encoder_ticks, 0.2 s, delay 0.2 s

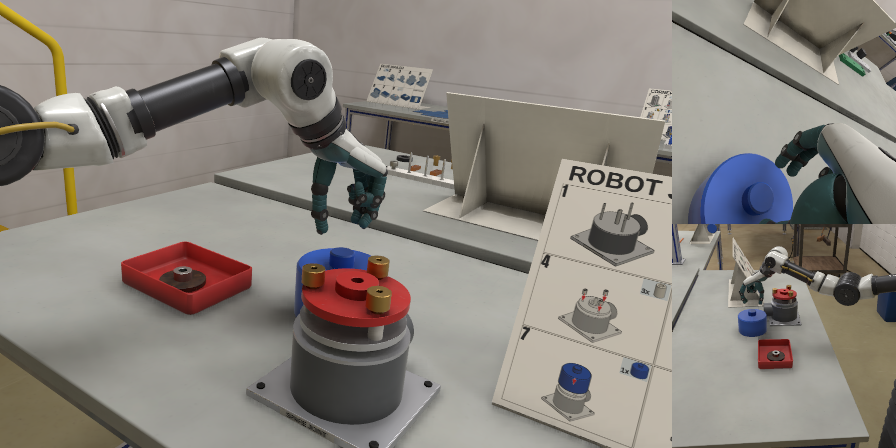R joints 64 26 46 15 -72 -4, 663 -502 145, 0 0 -100, 97 -26 0, 51, tips 15 14 125, 24 80 125, 6 80 125, -10 40 66, -21 39 59. Torso joints 337. Base. Camera 80 -902 387, 77 54 -33, 60 -80 8
2776,2344,2571,2224,1223,2004,51,15,14,125,24,80,125,6,80,125,-10,40,66,-21,39,59,337,0,0,2048

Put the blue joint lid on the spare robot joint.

2763,2336,2544,2220,1267,2004,51,15,14,125,24,80,125,6,80,125,-10,40,65,-21,39,60,337,0,0,2048
